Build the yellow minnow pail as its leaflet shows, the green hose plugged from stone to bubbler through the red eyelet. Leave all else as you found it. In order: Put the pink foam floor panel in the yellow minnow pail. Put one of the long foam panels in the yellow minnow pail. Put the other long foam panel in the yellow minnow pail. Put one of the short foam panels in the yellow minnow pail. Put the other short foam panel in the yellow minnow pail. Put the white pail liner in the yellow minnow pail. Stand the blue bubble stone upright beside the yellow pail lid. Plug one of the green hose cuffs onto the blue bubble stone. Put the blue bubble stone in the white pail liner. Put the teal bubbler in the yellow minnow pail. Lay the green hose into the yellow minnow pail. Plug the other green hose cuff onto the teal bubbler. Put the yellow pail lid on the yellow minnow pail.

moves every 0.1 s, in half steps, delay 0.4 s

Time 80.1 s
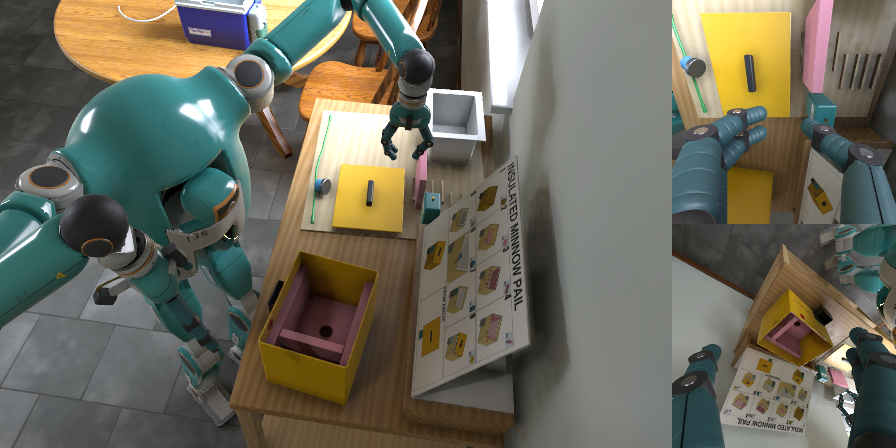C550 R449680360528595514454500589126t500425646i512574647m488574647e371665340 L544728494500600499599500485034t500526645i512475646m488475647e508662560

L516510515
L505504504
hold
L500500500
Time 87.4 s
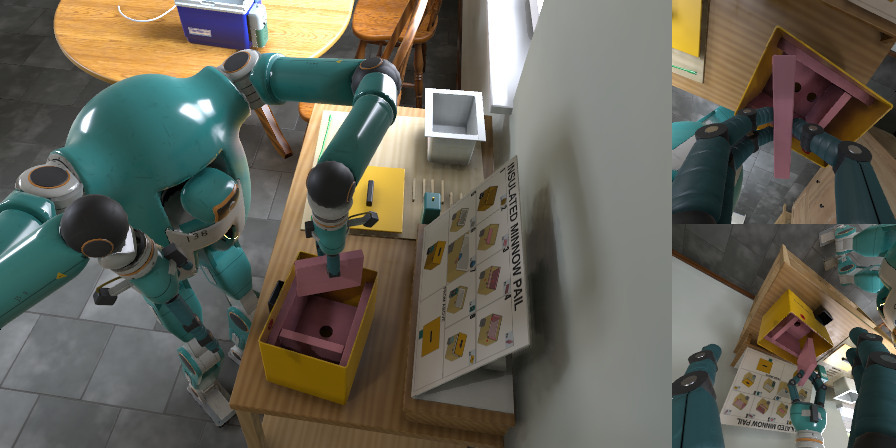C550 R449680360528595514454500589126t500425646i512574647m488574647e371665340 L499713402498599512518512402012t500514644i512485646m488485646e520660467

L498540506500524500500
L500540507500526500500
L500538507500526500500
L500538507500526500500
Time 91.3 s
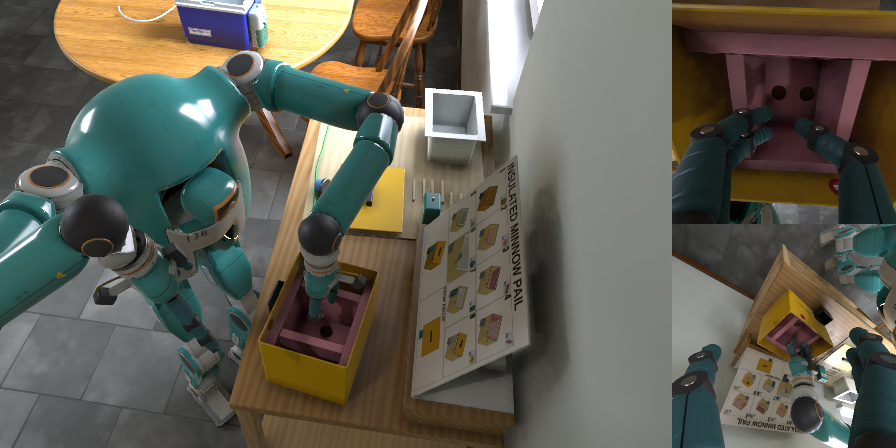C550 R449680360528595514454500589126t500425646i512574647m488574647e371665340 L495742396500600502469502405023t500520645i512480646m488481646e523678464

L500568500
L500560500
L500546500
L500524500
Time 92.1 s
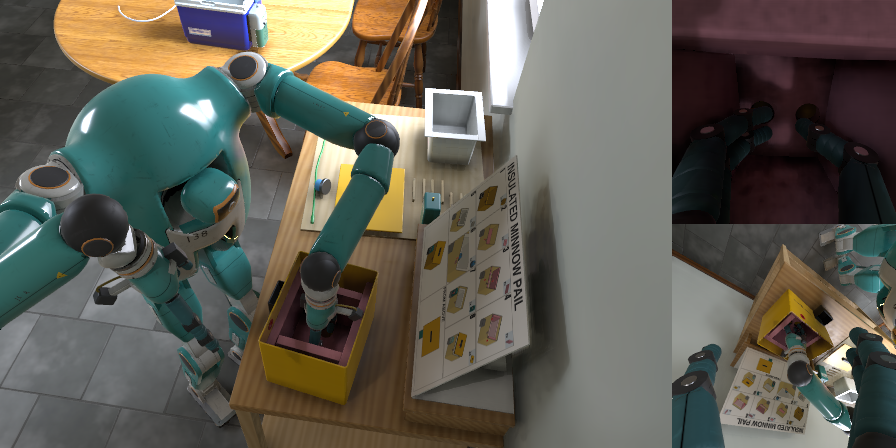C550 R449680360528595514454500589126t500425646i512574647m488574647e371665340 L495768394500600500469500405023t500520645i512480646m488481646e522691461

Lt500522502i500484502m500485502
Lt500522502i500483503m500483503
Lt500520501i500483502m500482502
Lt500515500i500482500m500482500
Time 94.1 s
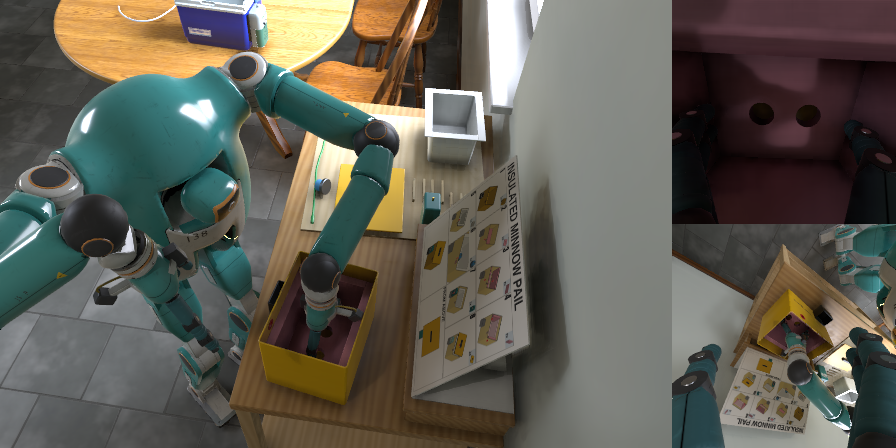C550 R449680360528595514454500589126t500425646i512574647m488574647e371665340 L495768394500600500469500405126t500573645i512423645m488422645e522692461

hold
Lt500502499
Lt500503499
L500498500t500487504i500514504m500515504
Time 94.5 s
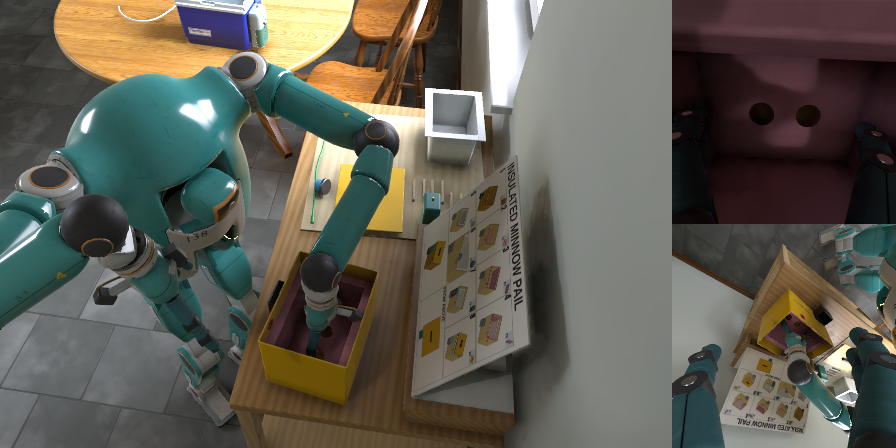C550 R449680360528595514454500589126t500425646i512574647m488574647e371665340 L495768394500600500469500405126t500583641i512417643m488417643e522692461

L500492500
L500482500m500512503
L500474500t500494502i500507501m500507501
L500460500t500496501i500506500m500506500
L502442501i500505500
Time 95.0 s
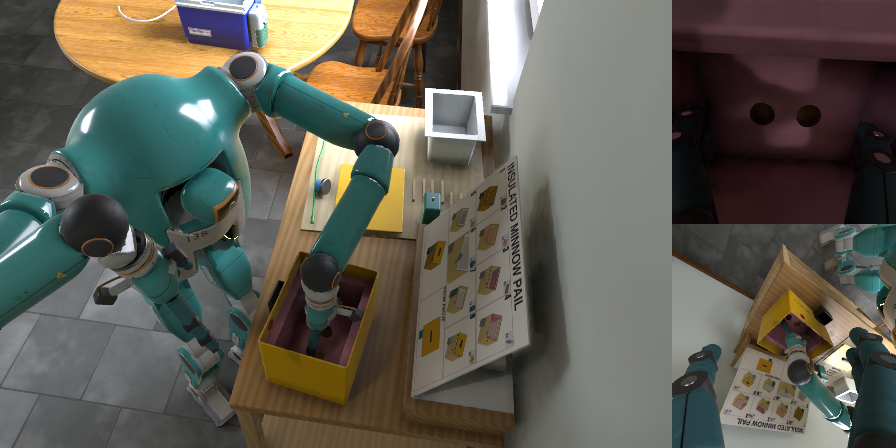C550 R449680360528595514454500589126t500425646i512574647m488574647e371665340 L495768394500600500469500405126t500582642i512419643m488419644e522692462

L500430500i500505500m500505500
L500428500t500498500i500505500m500505500
L500428500t500497500i500505500m500505500
L502428501500498500500t500496500i500505500m500505500
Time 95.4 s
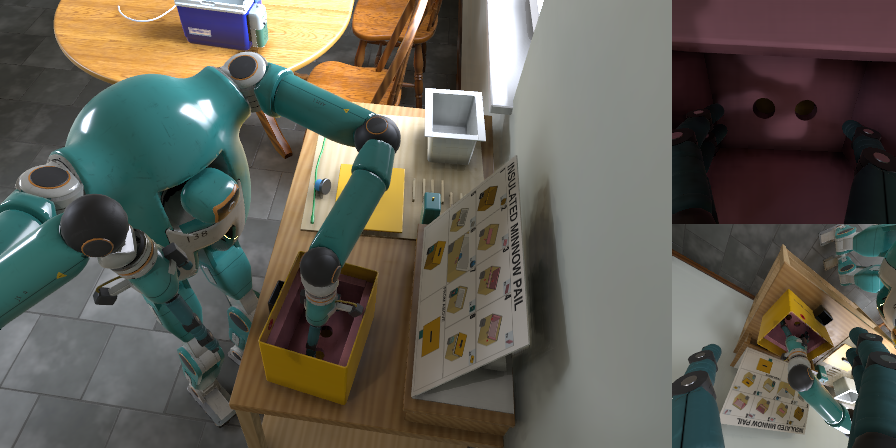C550 R449680360528595514454500589126t500425646i512574647m488574647e371665340 L495762394500600500469500405119t500570646i512433647m488433647e523689462

L502422504500490500500t500496500i500505500m500505500
L503410510500480500500t500496499i500505500m500505500
L511414526500472500500t500496499i500505500m500505500
L523436550502468501500t500496500i500505500m500505500
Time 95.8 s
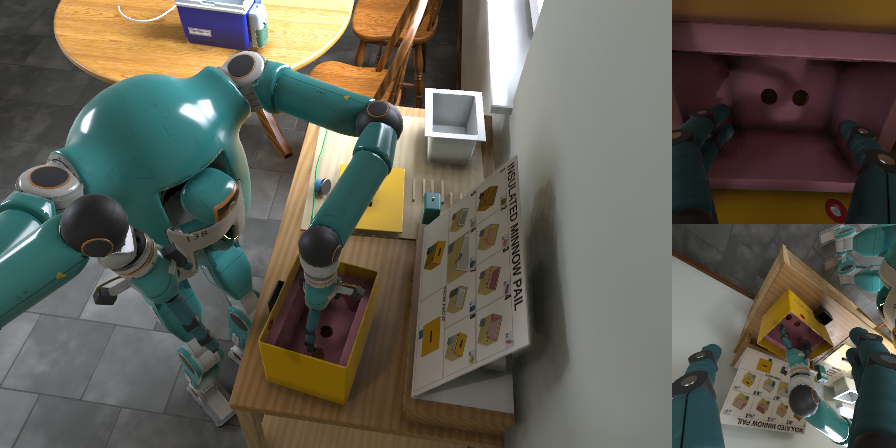C550 R449680360528595514454500589126t500425646i512574647m488574647e371665340 L495747394500600500469500405110t500566646i512439647m488439647e523680463

L533464573502466501500t500496500i500505500m500505500
L542484590500466500500t500496500i500505500m500505500e531480591
L548496599500466500500t500495500i500505500m500505500e530486603
L549498600502466501500t500495500i500505500m500505500e523490608
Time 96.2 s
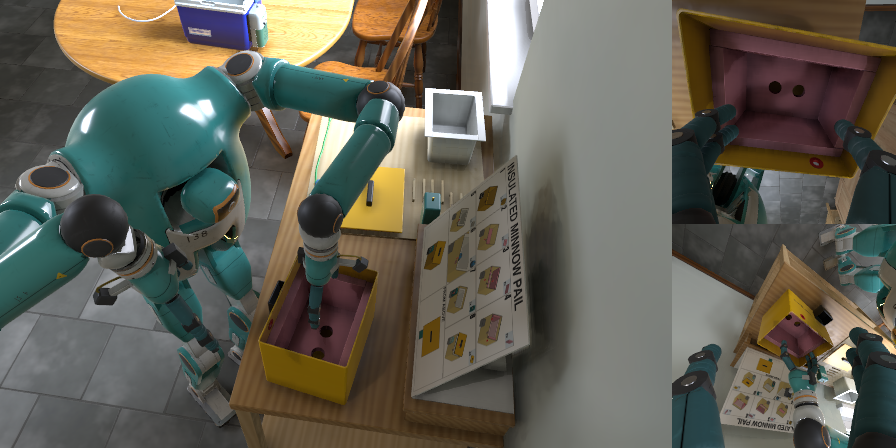C550 R449680360528595514454500589126t500425646i512574647m488574647e371665340 L496729397500600499482499402099t500561645i512445646m488445646e524671467

L548500599502468501500t500495500i500505500m500505500
L548498599502468501500t500496500i500505500m500505500
L548498602503466500500t500496500i500505500m500505500
L548498602503466500500t500496500i500505500m500505500
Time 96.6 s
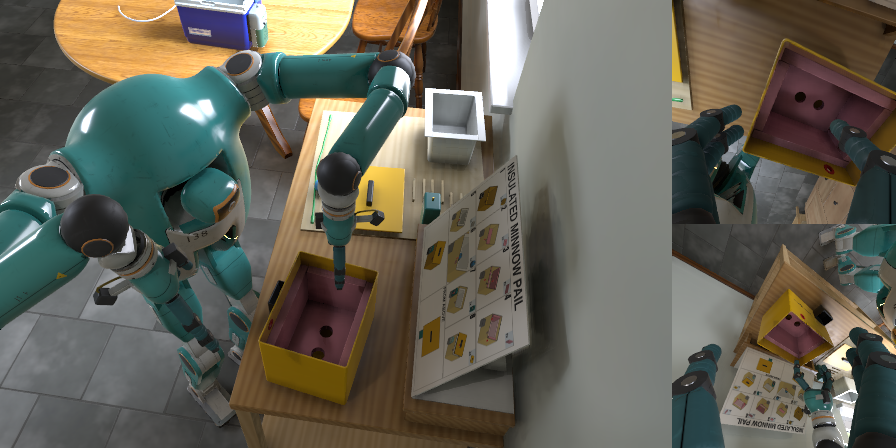C550 R449680360528595514454500589126t500425646i512574647m488574647e371665340 L504724415500600499508499400089t500556645i512450646m488451646e530666486

L549498600500466500500t500495500i500505500m500505500
L551500599502466501500t500495500i500505500m500505500
L549500597502468501500t500495500i500505500m500505500
L549500600503468500500t500496500i500505500m500505500
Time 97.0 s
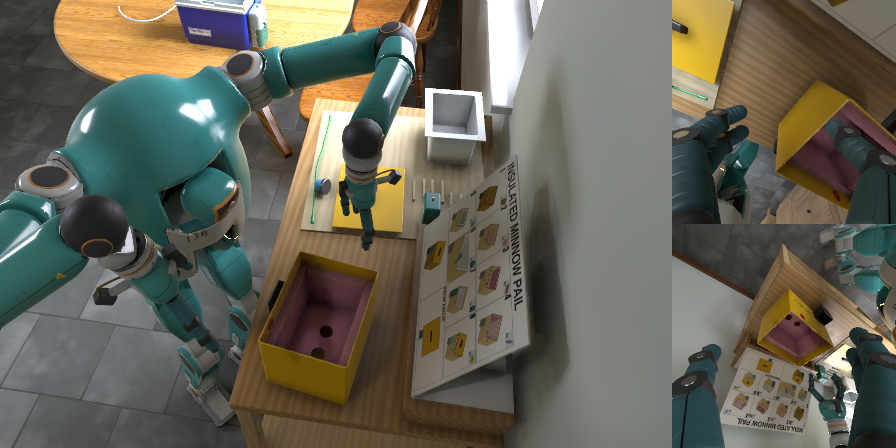C550 R449680360528595514454500589126t500425646i512574647m488574647e371665340 L515723437500600499532499405078t500551645i512456646m488456646e532665510

L549498600501466498500t500495500i500505500m500505500
L549498600500466500500t500495500i500505500m500505500
L551500599500466500500t500495500i500505500m500505500
L551500599502466501500t500495500i500505500m500505500
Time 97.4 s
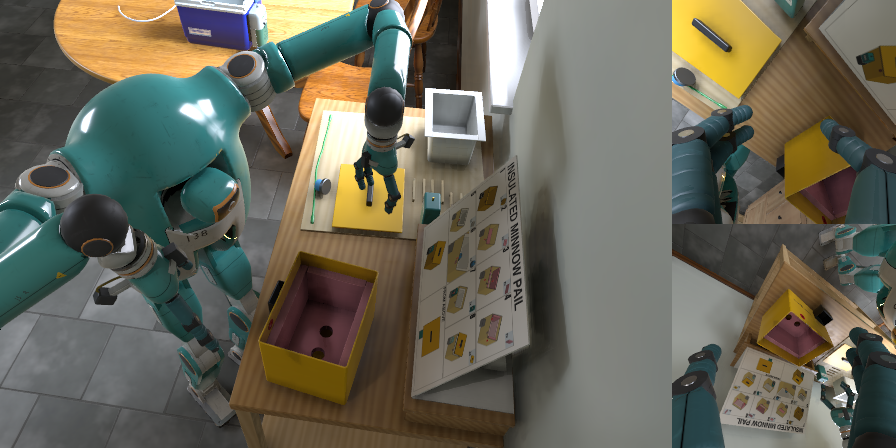C550 R449680360528595514454500589126t500425646i512574647m488574647e371665340 L525723458499600499555500416068t500546645i512461646m488461646e526665534

L548498599503468500500t500495500i500505500m500505500
L548496599501468498500t500495500i500505500m500505500
L548498599501466498500t500495500i500505500m500505500
L551498599500466500500t500495500i500505500m500505500e459500534
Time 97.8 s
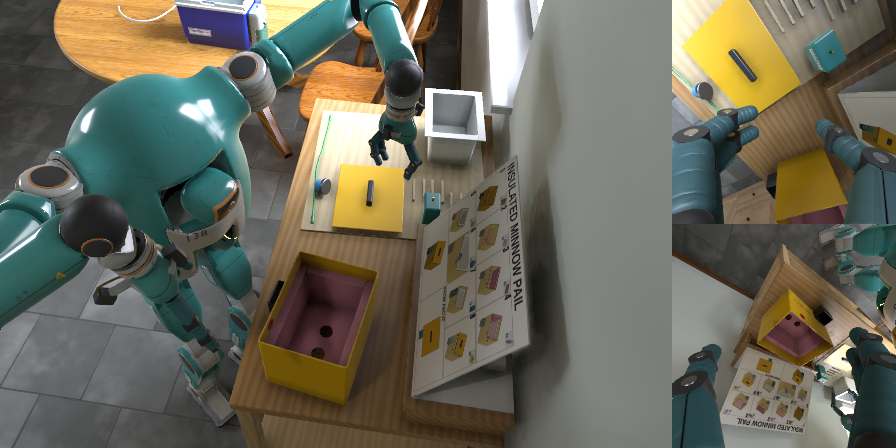C550 R449680360528595514454500589126t500425646i512574647m488574647e371665340 L536723480500600499574500433057t500541645i512466646m488467646e515663552

L552500597500468500500t500495500i500505500m500505500e467502527
L550500596501468498500t500495500i500505500m500505500e473500522
L552500597501470498500t500495500i500505500m500505500e479498514
L554506594502474501500t500495500i500505500m500505500
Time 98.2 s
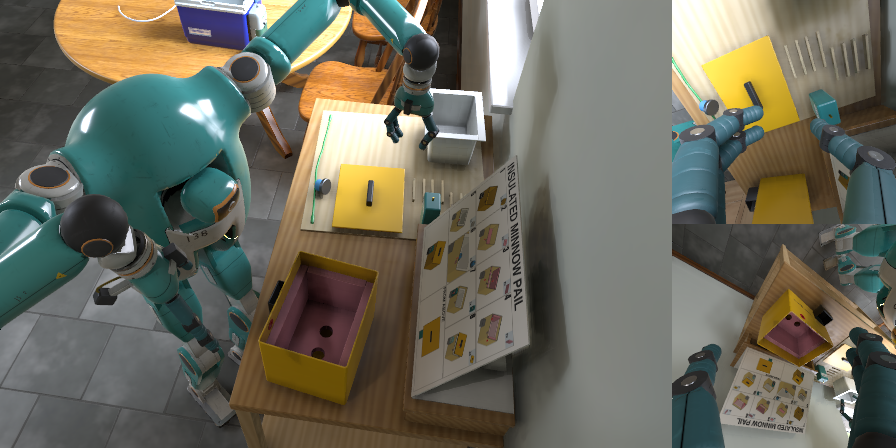C550 R449680360528595514454500589126t500425646i512574647m488574647e371665340 L546723502500600500588500453046t500535645i512472646m488472646e504661563

L555512587502480501500t500495500i500505500m500505500
L556512575501486498500t500495500i500505500m500505500
L555518567501490498500t500495500i500505500m500505500
L557522564501494498500t500495500i500505500m500505500
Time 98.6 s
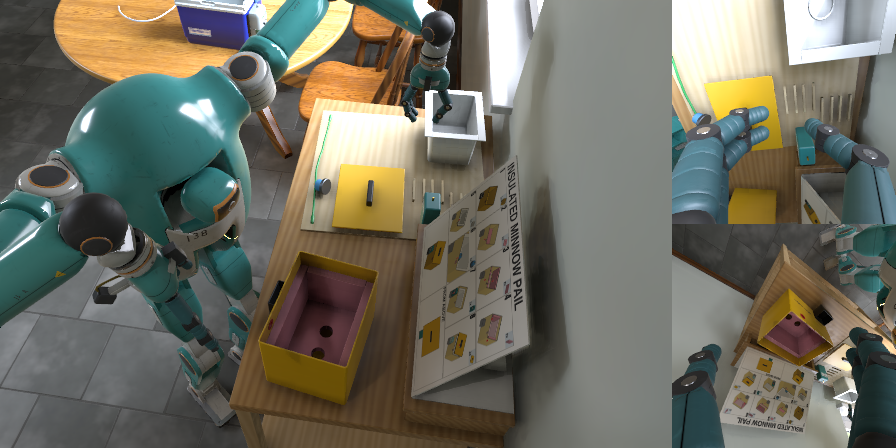C550 R449680360528595514454500589126t500425646i512574647m488574647e371665340 L557722523500600499597500475034t500529645i512478646m488478646e497661568

L560524563501496498500t500495500i500505500m500505500
L561526562t500495500i500505500m500505500
L553522553t500495500i500505500m500505500
L540518540t500495500i500505500m500505500
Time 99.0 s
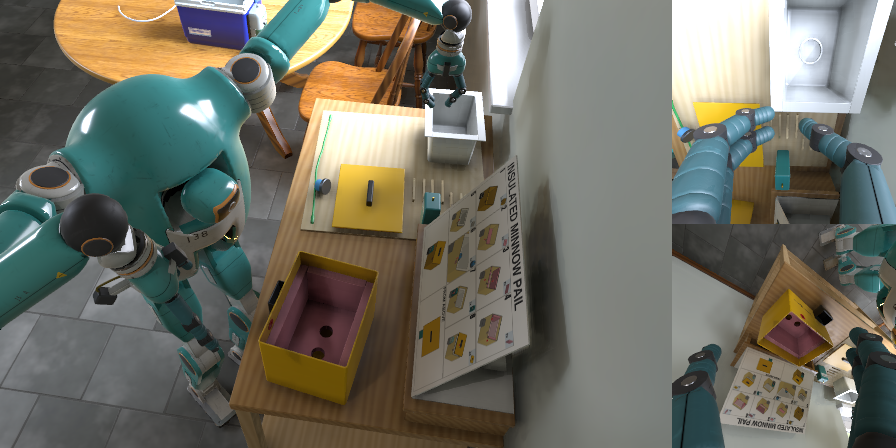C550 R449680360528595514454500589126t500425646i512574647m488574647e371665339 L569725540499600499599501487023t500523645i512483646m488483646e500662567

L526510525t500495500i500505500m500505500
L512506511t500495500i500505500m500505500
Lt500495500i500505500m500504500
Lt500495500m500503500
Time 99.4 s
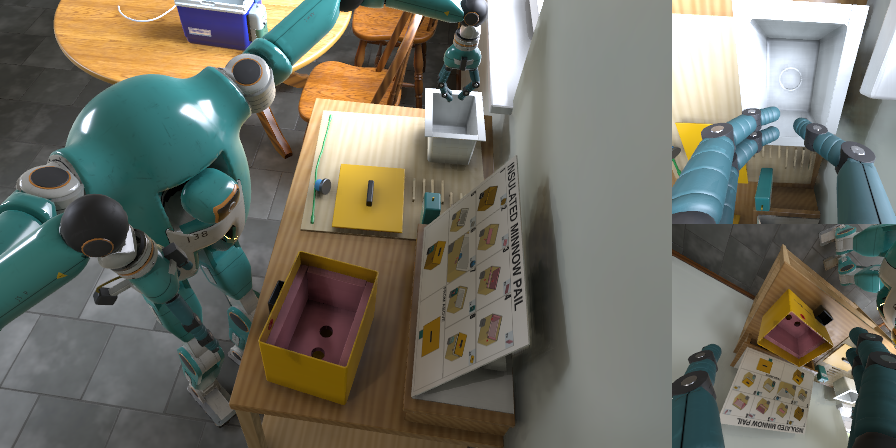C550 R449680360528595514454500589126t500425646i512574647m488574647e371665339 L581731553499600499599501489012t500518645i512488647m488489647e508665561

Lt500495500
L500510500t500495500
L498530499t500497499i500503499m500503499
L496552499t500491495i500508496m500508496
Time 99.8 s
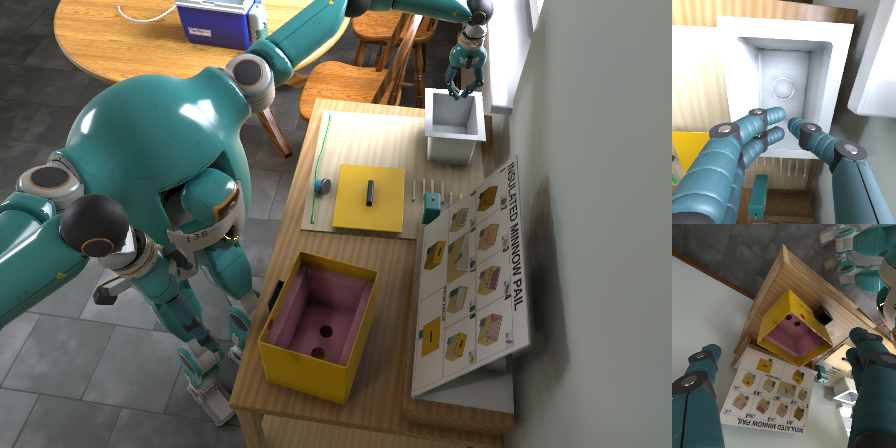C550 R449680360528595514454500589126t500425646i512574647m488574647e371665339 L585732557500600500599500489001t500512645i512494647m488494647e511666559

L494572501500502500500t500484491i500513493m500513493
L493578502t500478487i500517490m500518490
L496572502t500480488i500516491m500516491
L499564502
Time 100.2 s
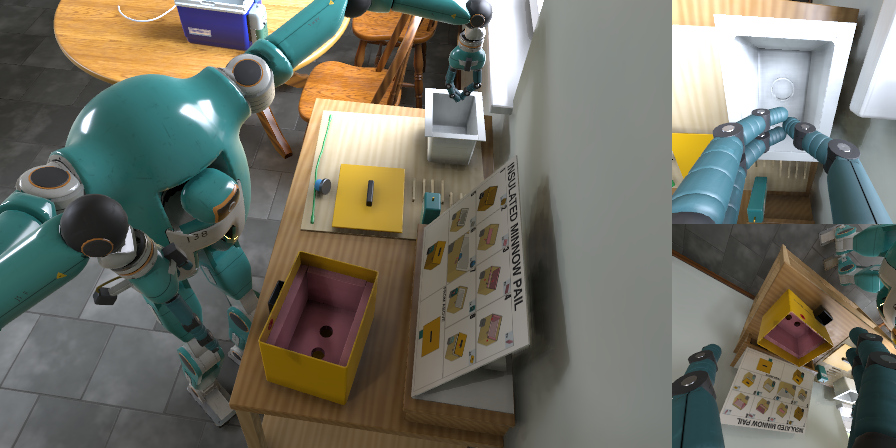C550 R449680360528595514454500589126t500425646i512574647m488574647e371665339 L585735557500600500599500489000t500507646i512496647m488496647e511666559

L500562500i500515492m500515492
L500558500
L500550500
L502534501
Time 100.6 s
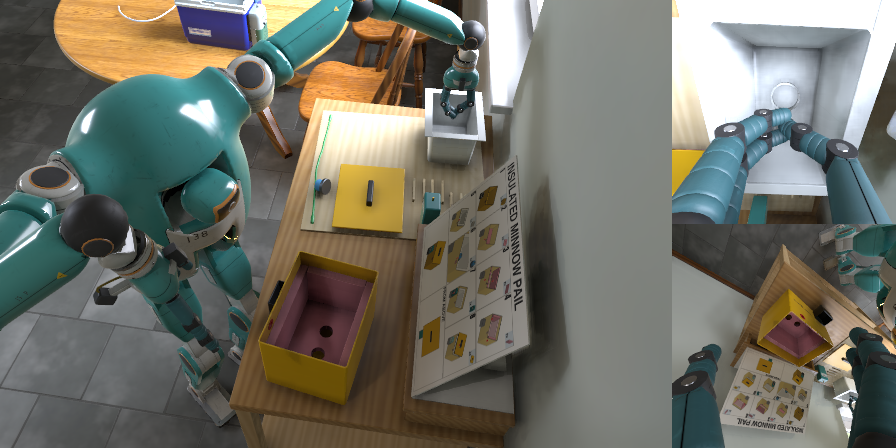C550 R449680360528595514454500589126t500425646i512574647m488574647e371665339 L583751557500600500599500488000t500503643i512499645m488499645e513669558

hold
L500502500
hold
L500500500
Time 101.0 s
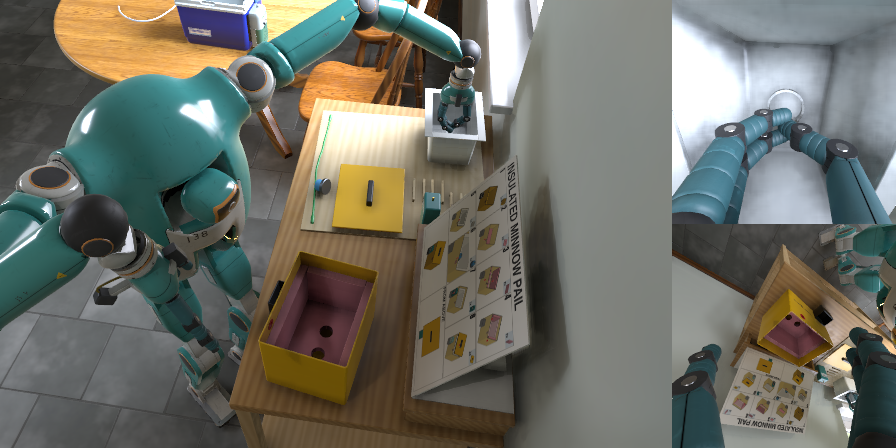C550 R449680360528595514454500589126t500425646i512574647m488574647e371665339 L583763557500600500599500488000t500503643i512499645m488499645e516673556

Lt500513502i500493500m500493500
Lt500513501
Lt500513501i500493499m500493499
Lt500515502i500490501m500491501
Lt500514501i500489501m500489501
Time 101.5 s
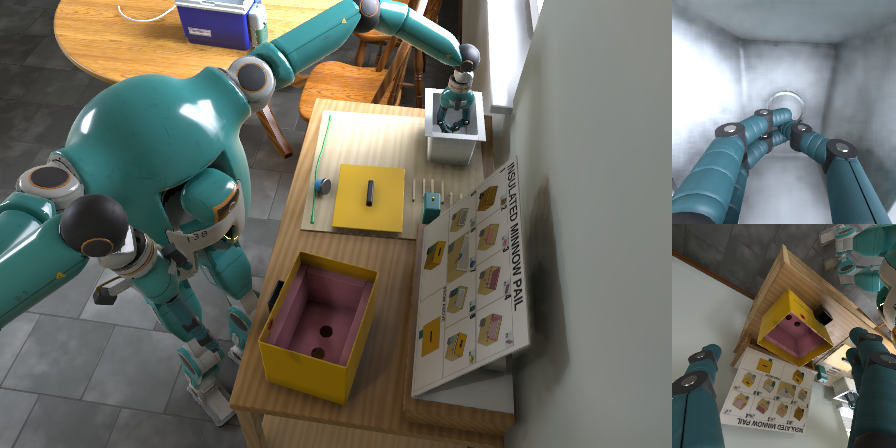C550 R449680360528595514454500589126t500425646i512574647m488574647e371665339 L584765557500600500599500488000t500503643i512499645m488499645e516674555

Li500488502m500488502
Li500488502m500488502
Lt500503500i500489501m500488501
hold
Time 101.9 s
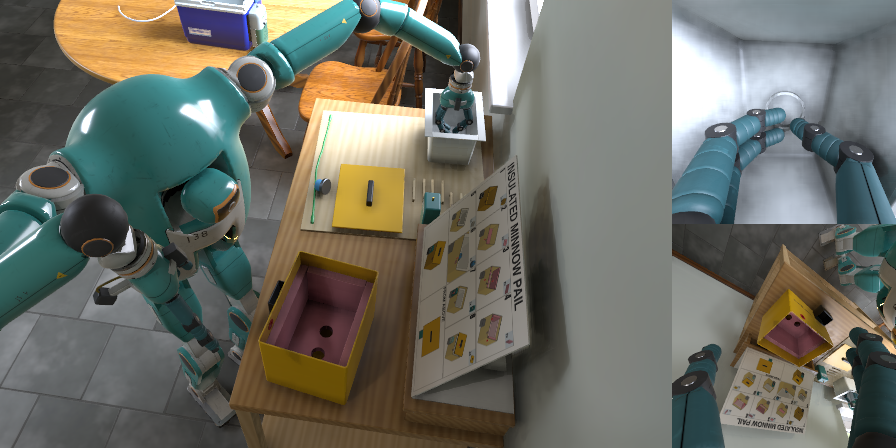C550 R449680360528595514454500589126t500425646i512574647m488574647e371665339 L584765557500600500599500488007t500517644i512492644m488492644e516674555

Li500492500m500493500
Lt500502501i500489500m500489500
Lt500504501i500487500m500488500
Lt500506501i500486500m500487500
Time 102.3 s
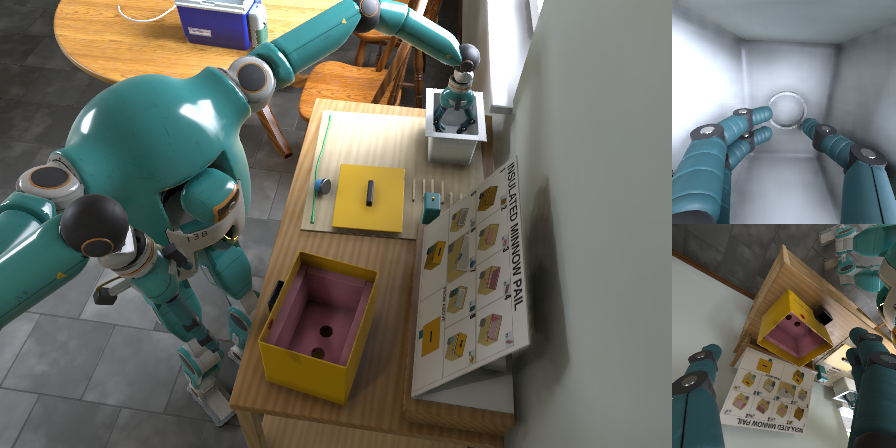C550 R449680360528595514454500589126t500425646i512574647m488574647e371665339 L584765557500600500599500488031t500527645i512479646m488479646e516674555

L492492501t500510501i500487501m500487501
L480476503t500514500
L468450503
L452426504
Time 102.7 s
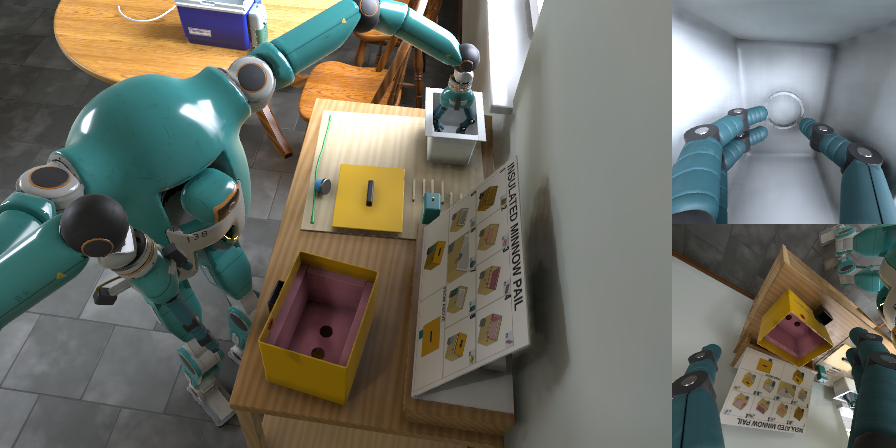C550 R449680360528595514454500589126t500425646i512574647m488574647e371665339 L584765557500600500599500488032t500524646i512475646m488475646e516674555

L440416500e430454550
L433418492
L426430479
L418444466
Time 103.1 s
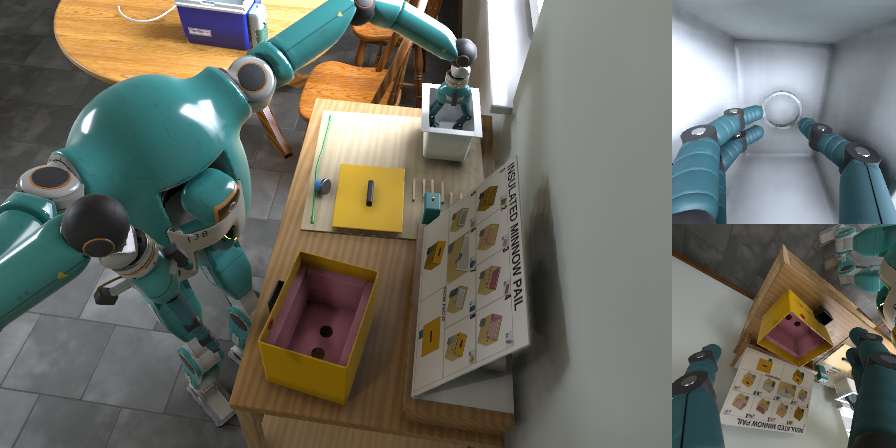C550 R449680360528595514454500589126t500425646i512574647m488574647e371665339 L580760557500600500599500488036t500524646i512471647m488471647e512669559

L415452453
L411460445e435482523
L412466441e440486520
L416468436e449488514
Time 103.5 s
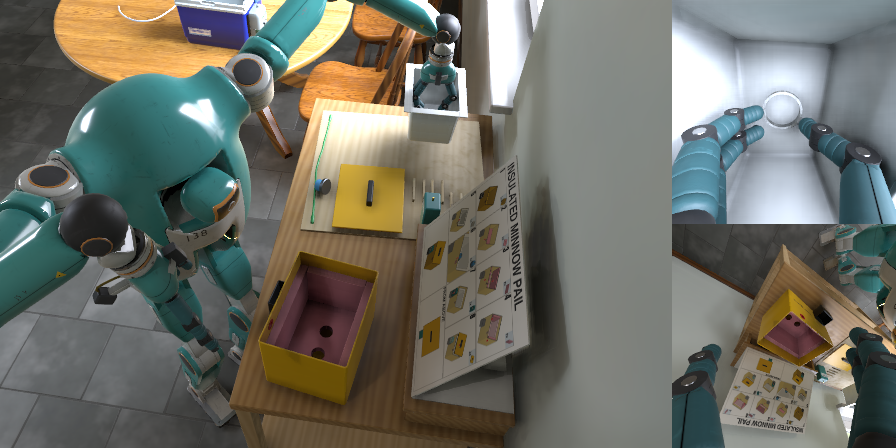C550 R449680360528595514454500589126t500425646i512574647m488574647e371665340 L566743555501600500599500488036t500524646i512471648m488472648e496660569

L423468429e463490509
L429472421499502502500e479494504
L440474414499504502500e500498500
L450478407498506503500
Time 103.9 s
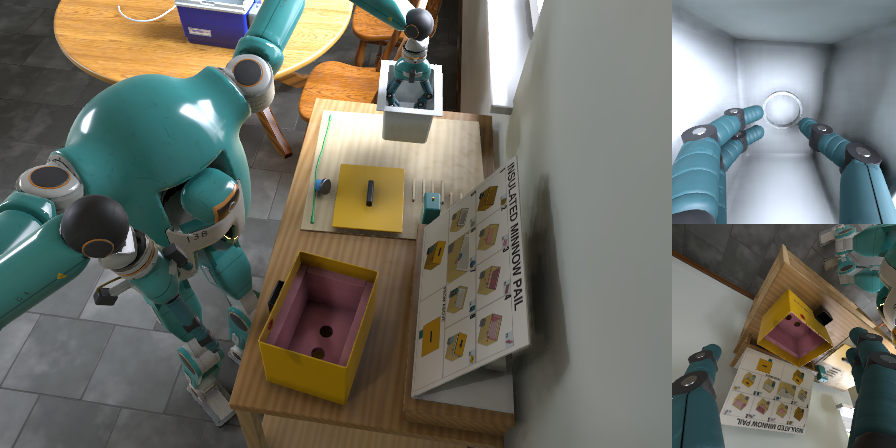C550 R449681360527595514454500589126t500425646i512574647m488574647e371665339 L547734544501600500599499488036t500524646i512471648m488472648e481656574

L461482403498506503500
L469484399499506502500
L474484392499508502500
L476484389499508502500
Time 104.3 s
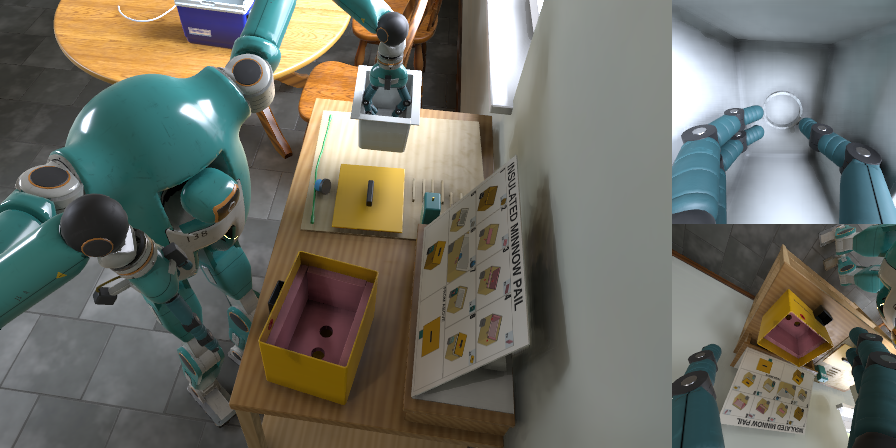C550 R449680360528595514454500589126t500425646i512574647m488574647e371665340 L532727528501600501599499487036t500524646i512471648m488472648e476654575

L478484390499508502500
L477484392500508500500
L477484392500508500500
L476484389499508502500
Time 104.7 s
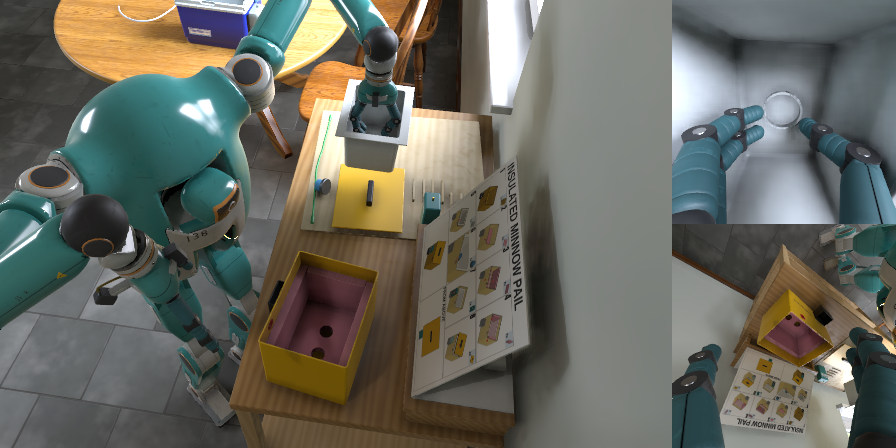C550 R449680360528595514454500589126t500425646i512574647m488574647e371665340 L525724506500600500598500482036t500524646i512471648m488472648e489656571

L477486387497508500500e585526394
L475486388498508499500
L472486391500506500500
L472488391499504502500
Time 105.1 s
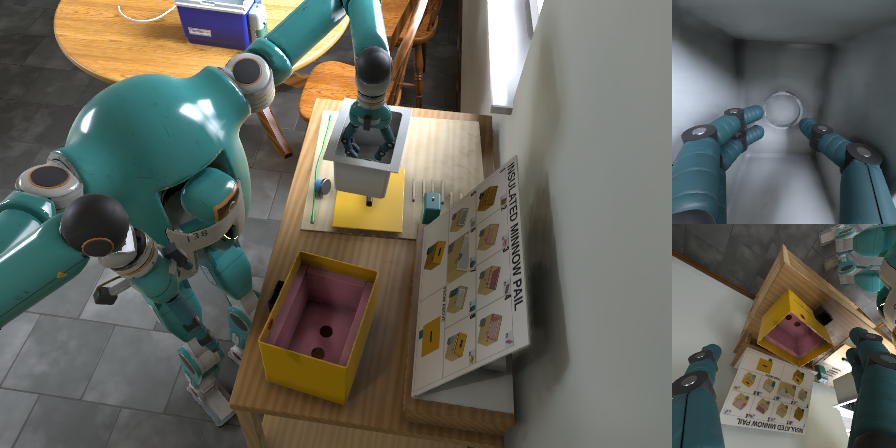C550 R449680360528595514454500589126t500425646i512574647m488574647e371665340 L520720483500600501597500476036t500524646i512471648m488472648e511662556

L472492391
L468492393500502500500
L465490393e506498379
L463490394e495494384
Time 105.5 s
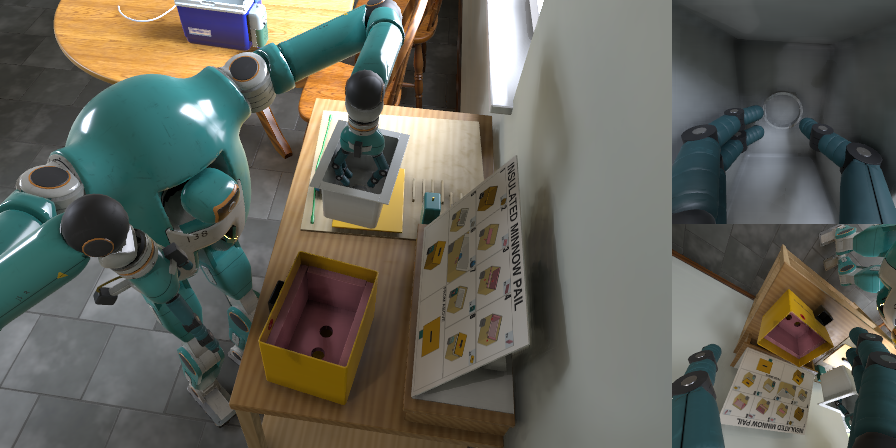C550 R449680360528595514454500589126t500425646i512574647m488574647e371665340 L514717459500600500596500471036t500525646i512471648m488472648e528667531

L464492395e486494389
L467494395
L467490392
L465490393
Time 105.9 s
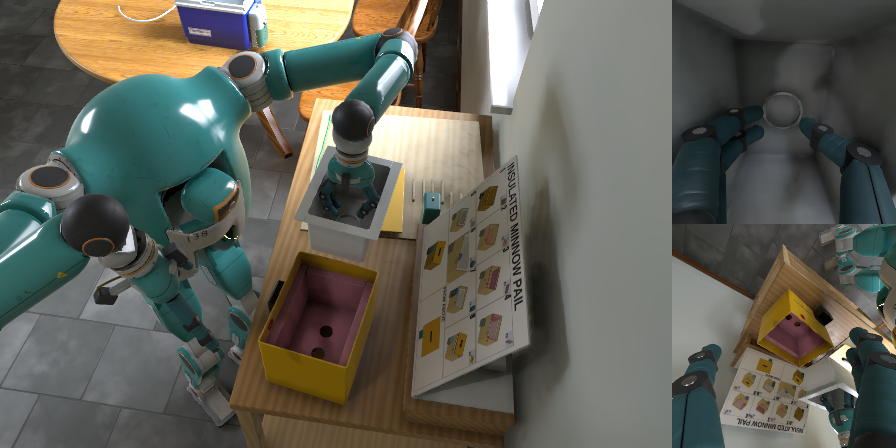C550 R449680360528595514454500589126t500425646i512574647m488574647e371665340 L509716438500600501595501470036t500525646i512471648m488472648e533669504

L469496406
L476508429
L485522456
L494530475
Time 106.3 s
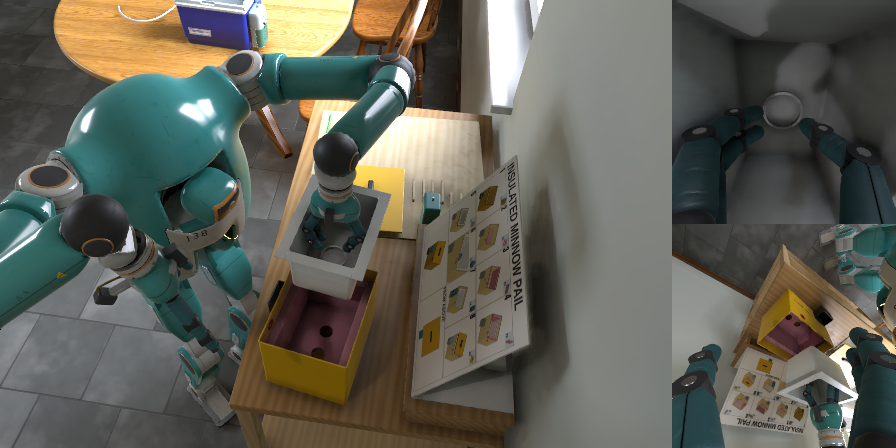C550 R449680360528595514454500589126t500425646i512574647m488574647e371665340 L501714412500600501595501470036t500525646i512471648m488472648e528668480

L498526489
L498512496
hold
hold
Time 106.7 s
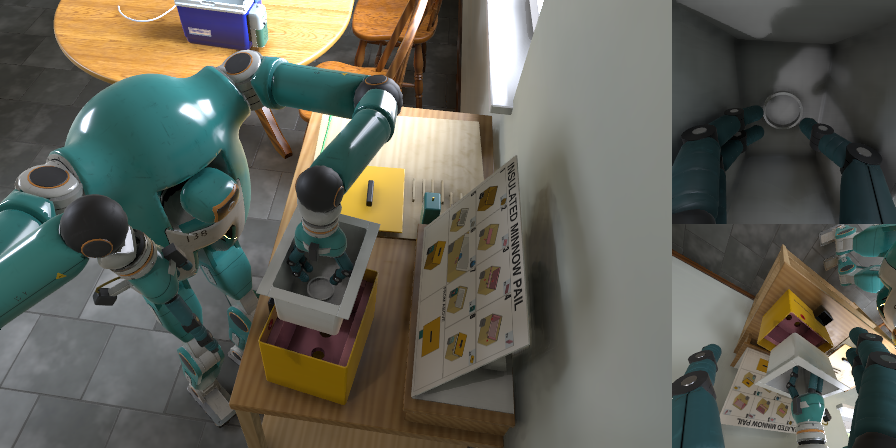C550 R449680360528595514454500589126t500425646i512574647m488574647e371665340 L495716396500600501595501470037t500525646i512471648m488472648e522669464

hold
L502516501498502499500
L504534501
L504550501498502499500
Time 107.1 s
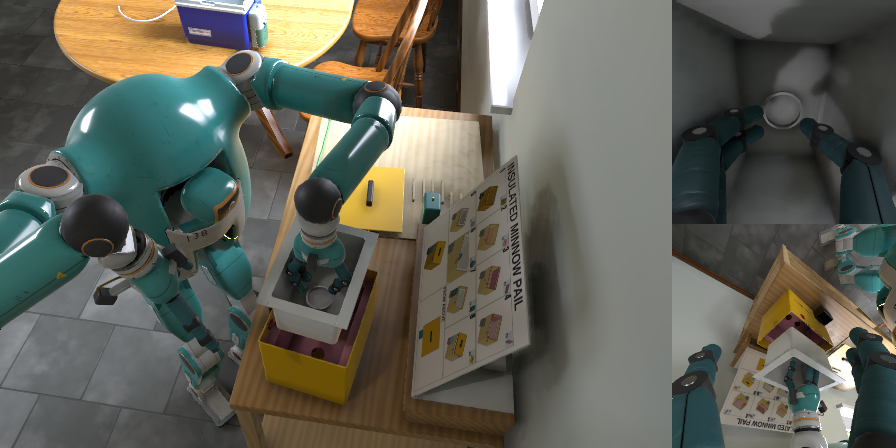C550 R449680360528595514454500589126t500425646i512574647m488574647e371665340 L495719394500600500595500470037t500525646i512471648m488472648e521670463

L502560501
L500572503
L499578502
L499582502
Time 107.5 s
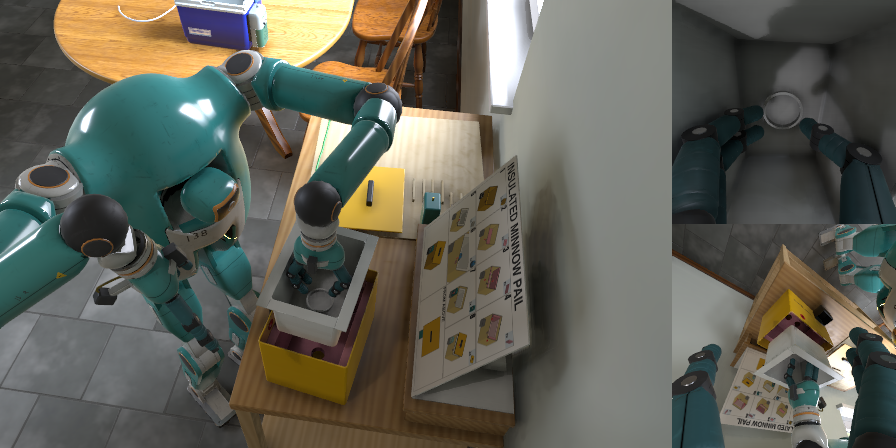C550 R449680360528595514454500589126t500425646i512574647m488574647e371665340 L495723394500600500595500469037t500525646i512471648m488472648e522672464

L500582500
L500572500
L500560500
L500546500
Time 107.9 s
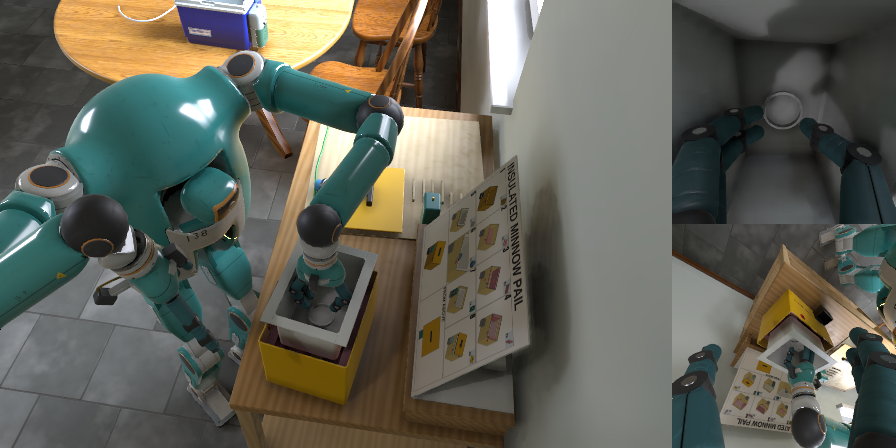C550 R449680360528595514454500589126t500425646i512574647m488574647e371665340 L495738395501600499595499468037t500525646i512471648m488472648e523680464

L500536500
L500528500
L499526502
L499516502
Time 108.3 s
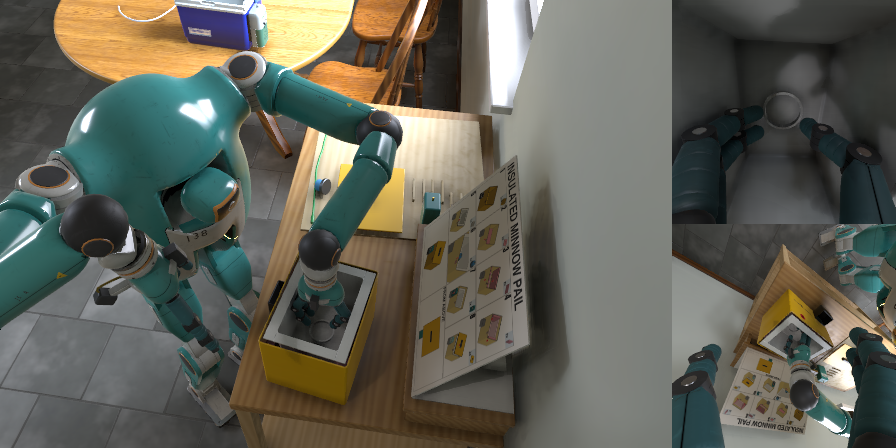C550 R449680360528595514454500589126t500425646i512574647m488574647e371665340 L495754395501600499595499468037t500525646i512471648m488472648e523689464

hold
hold
hold
Lt500490499i500511499m500511499
